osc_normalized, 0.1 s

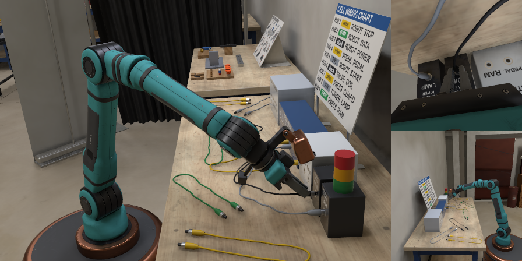R 793 -422 62, 70 7 -71, -10 100 1, 13. Base. Camera 674 -1350 608, -14 92 -37, 99 12 -8

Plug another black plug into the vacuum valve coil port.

[0.014, 0.001, -0.001, 0.000, 0.000, 0.000, 1.00, 0.000, 0.000, 0.000]
